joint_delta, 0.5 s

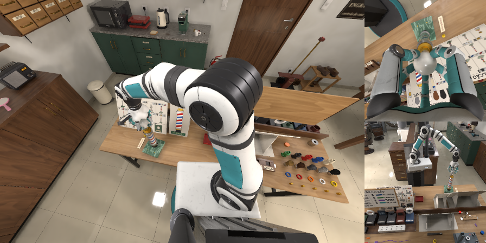R joints -53 20 102 0 57 53, 372 422 350, 0 0 -100, 100 0 0, 45, tips 0 -31 145, 29 -10 145, 18 25 145, -18 25 145, -29 -10 145. Torso joints 804. Base. Camera 11 192 936, 54 2 -84, 3 -100 0

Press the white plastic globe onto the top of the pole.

R500504505500491500479t500524488i467511481m480472481r520472481l533511481 B500500500
